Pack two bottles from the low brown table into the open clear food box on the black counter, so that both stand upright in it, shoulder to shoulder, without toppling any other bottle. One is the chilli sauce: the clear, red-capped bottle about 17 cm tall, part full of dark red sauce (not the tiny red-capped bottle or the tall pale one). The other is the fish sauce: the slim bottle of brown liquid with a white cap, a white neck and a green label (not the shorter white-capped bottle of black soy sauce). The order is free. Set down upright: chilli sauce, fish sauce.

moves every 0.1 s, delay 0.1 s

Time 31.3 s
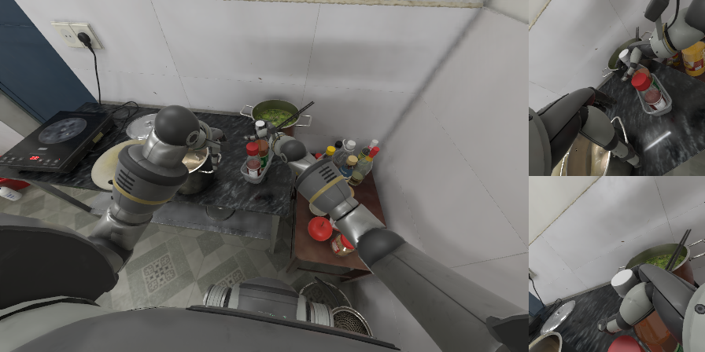C554 R488602375410531531533499594062t512502604i517576606m503576605r490577602l477586587e561597273 L468596340500600500485500401080t513510603i518411604m503411605r489410602l476412586e417598273

R509499496l500498501
R515496494
R520493493l500498501
R527491491l500498501
R531488490l500497501
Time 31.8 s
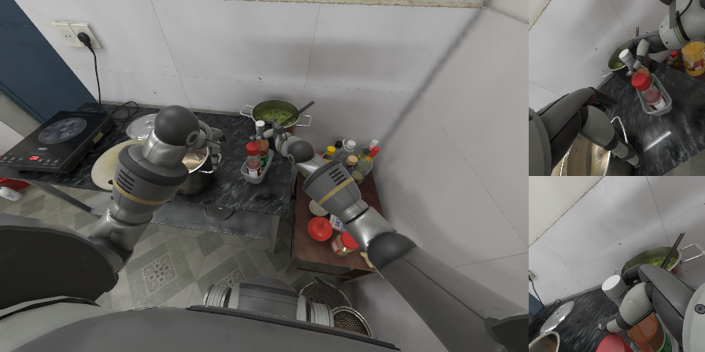C554 R494600373410531531533499594062t512502604i517576606m503576605r490577602l477583588e567597270 L468596340500600500485500401080t513510603i518411604m503411605r489410602l476412586e417598273

R534487488l500498501
R535486488l500497501
R532487490l500498501
R526489492l500498501
R520492493
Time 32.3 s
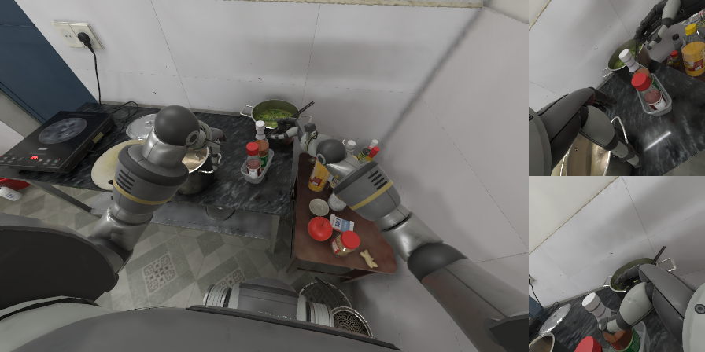C554 R512593367410531532533499594062t512502604i517576606m503576605r490577602l477579590e584593264 L468595340500600500485500401080t513510603i518411604m503411605r489410602l476412586e417598273

R514493495
R508496498
R502499499
hold
hold
